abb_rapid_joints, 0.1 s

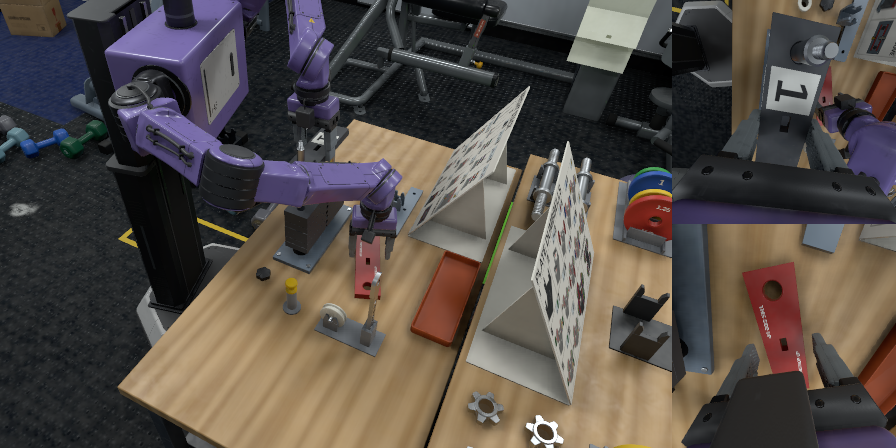R joints 98 38 62 91 -61 -79 -28, 536 -189 785, 0 0 -100, 99 17 0, 72. L joints 145 -12 59 88 -9 -75 -13, 388 -131 1003, 7 -2 -100, 97 -24 7, 58. Torso joints 688. Base. Camera 589 -991 1631, -12 71 -69, 98 21 5
T_ROB_R: MoveAbsJ [97.9,38.3,61.8,90.9,-61.2,-78.9,-27.5], vmax, fine, tool0;
T_ROB_R: g_MoveTo 72.0;
T_ROB_L: MoveAbsJ [145.0,-11.8,59.3,87.8,-9.4,-75.1,-12.8], vmax, fine, tool0;
T_ROB_L: g_MoveTo 58.0;
Set_torso [688.3];
Set_base [0.0,0.0,0.0];

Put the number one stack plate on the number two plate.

T_ROB_R: MoveAbsJ [98.0,38.4,61.7,91.2,-61.3,-78.9,-27.3], vmax, fine, tool0;
T_ROB_L: MoveAbsJ [144.5,-12.5,58.4,90.2,-11.9,-70.7,-13.1], vmax, fine, tool0;
T_ROB_L: g_MoveTo 47.7;
Set_base [-0.2,0.0,0.0];
